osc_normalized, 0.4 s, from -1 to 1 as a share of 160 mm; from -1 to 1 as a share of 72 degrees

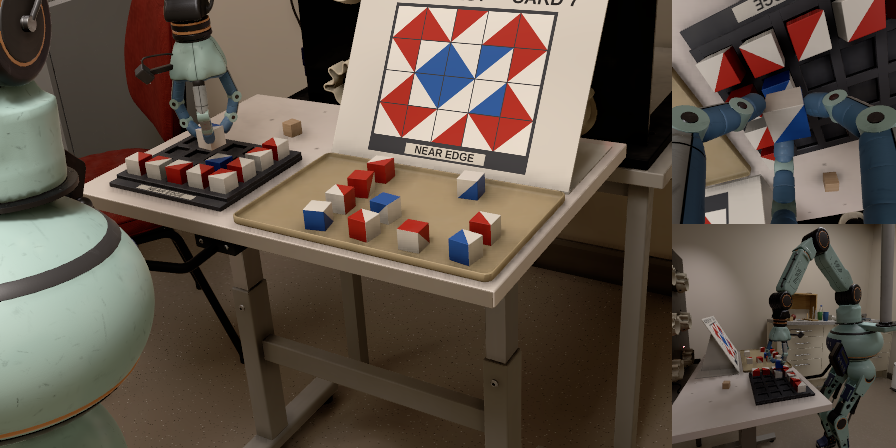R 463 176 813, 0 -1 -100, 79 61 0, 35, tips 0 -25 147, 23 13 146, -22 12 147. Base. Camera -538 -780 1312, 72 52 -45, 55 -83 -9

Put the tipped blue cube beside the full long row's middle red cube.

[0.005, 0.205, -0.093, 0.000, -0.001, 0.078, 0.72, 0.000, 0.000, 0.000, 0.000, 0.000, 0.000, 0.000, 0.000, 0.000, 0.000, 0.000, 0.000]
